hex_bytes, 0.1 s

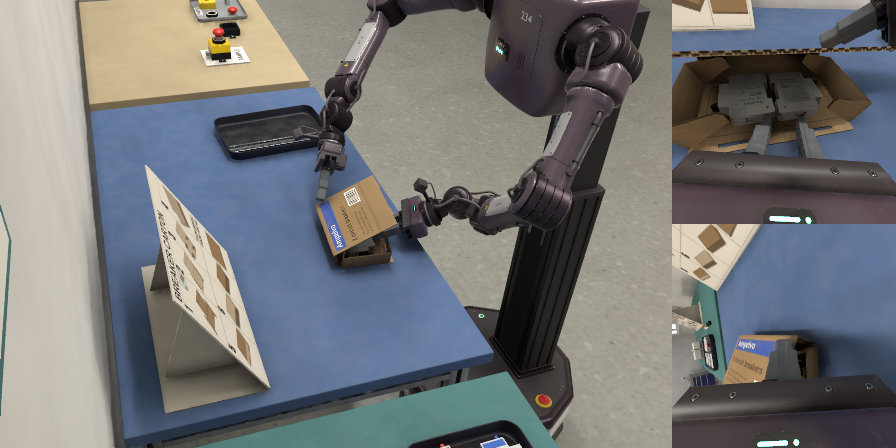R -3 962 1416, -15 62 -77, -16 75 64, 0. L 133 1013 1348, -90 44 4, 4 0 100, 30. Base. Camera 1029, 2 59 80, 100 -4 0

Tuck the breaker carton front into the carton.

7DE8058007E58117F2FFF800800800800800800BB1800800800
